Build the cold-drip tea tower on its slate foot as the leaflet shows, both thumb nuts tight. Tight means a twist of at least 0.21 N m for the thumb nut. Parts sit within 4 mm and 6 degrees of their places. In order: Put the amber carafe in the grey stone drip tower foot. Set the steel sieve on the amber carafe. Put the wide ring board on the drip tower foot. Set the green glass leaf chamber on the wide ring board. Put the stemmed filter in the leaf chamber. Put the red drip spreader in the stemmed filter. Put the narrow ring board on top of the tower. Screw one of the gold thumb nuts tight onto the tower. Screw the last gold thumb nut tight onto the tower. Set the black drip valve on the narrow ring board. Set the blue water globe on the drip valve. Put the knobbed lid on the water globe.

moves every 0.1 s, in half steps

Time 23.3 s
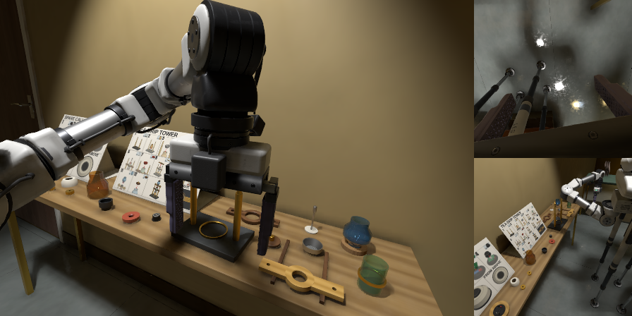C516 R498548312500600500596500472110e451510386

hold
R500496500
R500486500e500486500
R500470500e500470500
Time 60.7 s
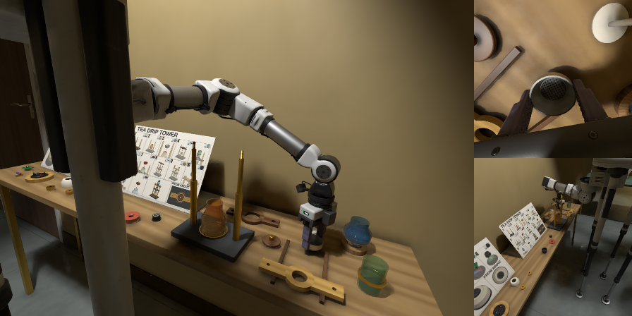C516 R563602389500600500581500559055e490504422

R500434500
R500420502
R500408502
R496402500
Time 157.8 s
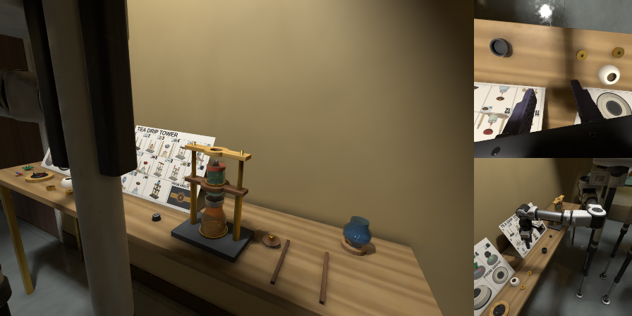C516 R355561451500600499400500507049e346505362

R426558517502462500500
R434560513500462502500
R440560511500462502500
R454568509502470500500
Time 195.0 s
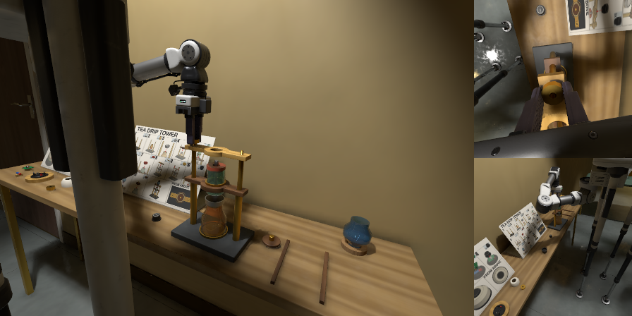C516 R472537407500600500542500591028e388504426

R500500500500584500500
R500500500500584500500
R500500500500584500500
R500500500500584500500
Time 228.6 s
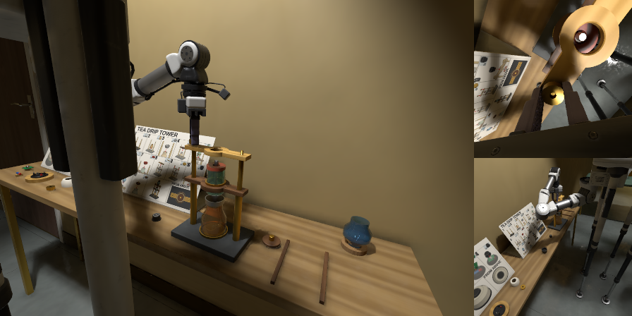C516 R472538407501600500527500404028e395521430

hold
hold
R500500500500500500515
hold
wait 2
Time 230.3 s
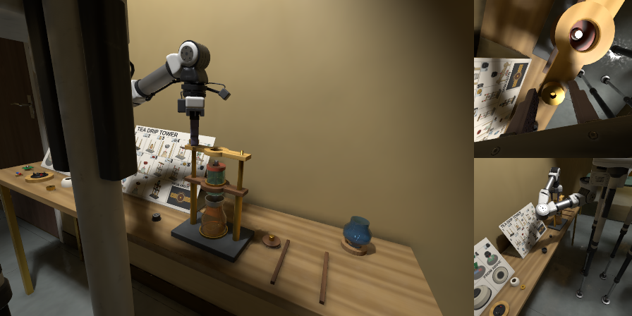C516 R472538407501600500523500403043e395521430

R500500500500462500500
R500500500500442500500
R500500500500436500500
R500500500500436500500
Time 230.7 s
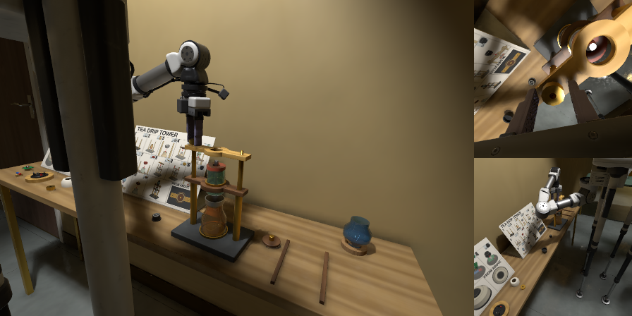C516 R472538407500600501559500420043e393517429

R498500500500436500500
R498500500500434500500
R500500500500434500500
R502500500500436500500
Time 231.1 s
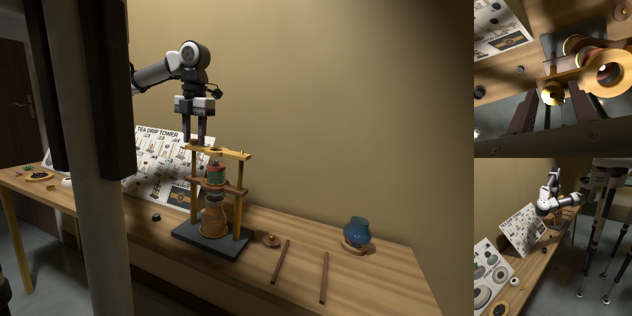C516 R472538407500600501589501455043e390511428

R500498500500436500500
R500498500500436498500
R500500500500436498500
R500500500500436500500
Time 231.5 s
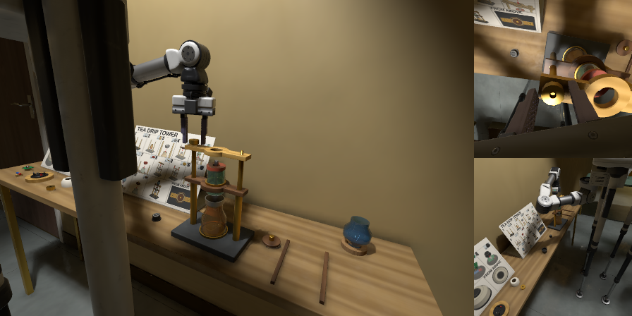C516 R472538407500600501600500499043e388505427

R500500500500434500500
R500500500500434500500
R498500500500436500500
R498500500500436500500
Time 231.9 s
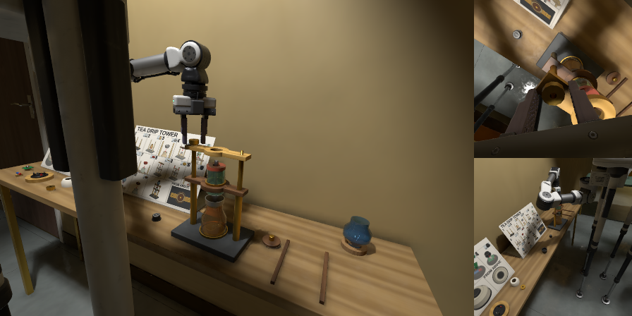C516 R472538407499600501589501545043e386498425

R500500500500436500500
R500500498500436500500
R500500500500436498500
R500500500500434498500
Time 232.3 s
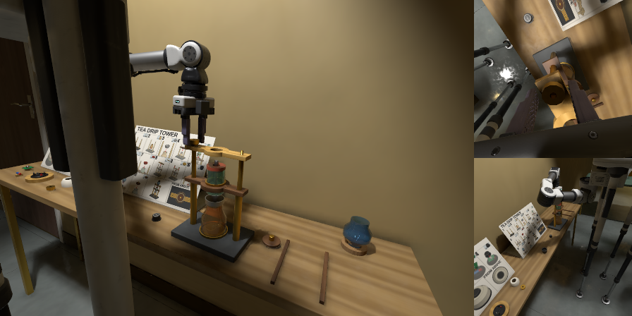C516 R472538407499600500560500580043e384492422

R500500500500434500500
R500500500500436500500
R500500500500436500500
R500500500500436500500
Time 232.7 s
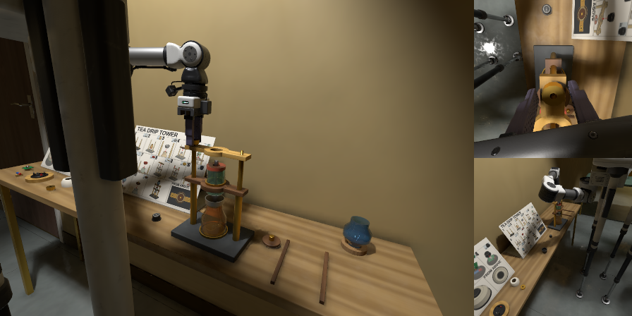C516 R472538407499600500523500597043e383485419

R502498500500436500500
R502500500500436500500
R500500500500448500500
hold
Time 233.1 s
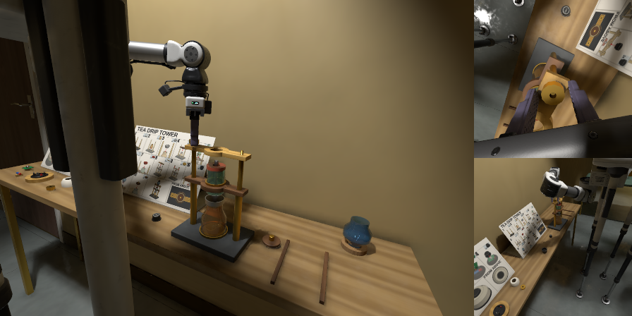C516 R472538407499600500478500597043e383478416

hold
R500500500500500500500
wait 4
R500500500500500500493
hold
hold
R500500500500500500504
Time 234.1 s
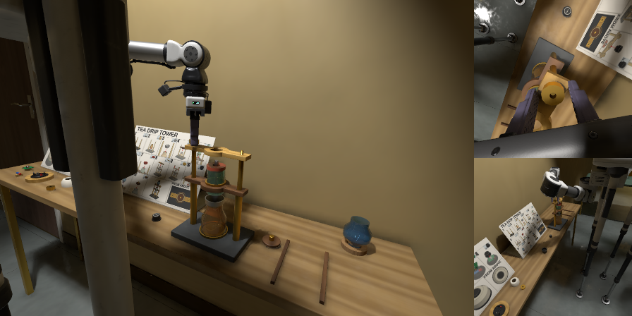C516 R472538407499600500477500597037e382478416

hold
R500500500500500500493
hold
hold
R500500500500500500504
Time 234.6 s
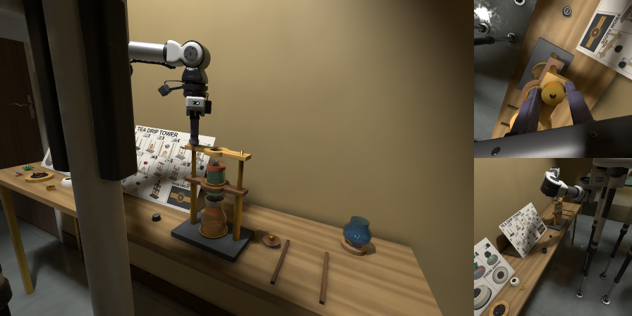C516 R472538407499600500477500597029e382478416

R500500500500500500493
hold
hold
R500500500500500500493
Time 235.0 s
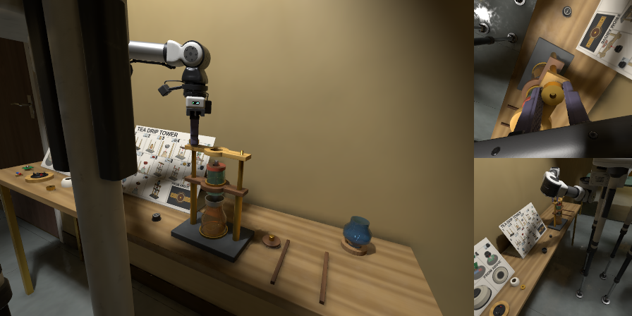C516 R472538407499600500477500597028e382478416

R500500500500500500493
hold
hold
R500500500500500500504
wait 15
R500500500500518500500
R500500500500550500500
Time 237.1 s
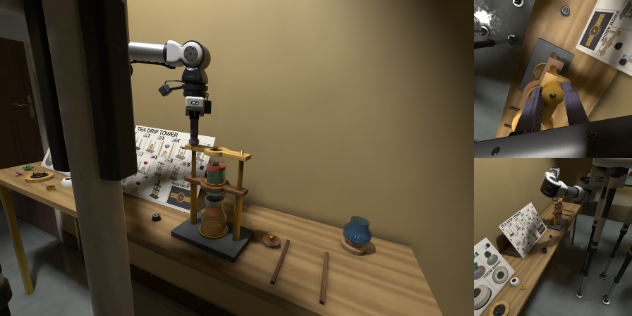C516 R472538407499600500486500599028e382478416

R500500500500574500500
R500500500500582500500
R500500500500584500500
R500500500500584500500
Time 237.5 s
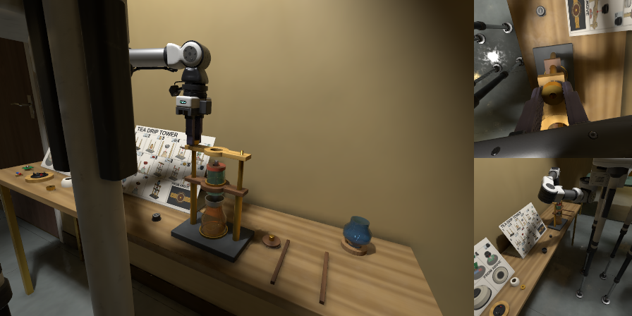C516 R472538407499600501543500590028e383487420

R500500500500584500500
R500500500500584500500
R500500500498584500500
R500500500498582500500
